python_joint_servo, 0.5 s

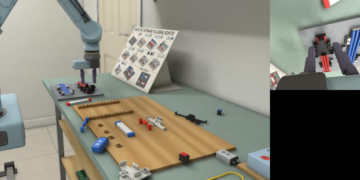R joints -47 40 -30 114 24 41 76, 481 198 66, 0 0 -100, -100 4 0, 36. Torso joints 526. Base. Camera 154 -877 333, 42 87 -27, 90 -44 0
arm.servo_j([-0.827, 0.703, -0.526, 1.989, 0.419, 0.707, 1.321])
arm.gripper.move(0.036)
torso.move(0.526)
base.move(0.000, 0.000, 0.000)

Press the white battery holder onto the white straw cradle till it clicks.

arm.servo_j([-0.535, 0.589, -0.471, 2.198, 0.442, 0.550, 1.019])
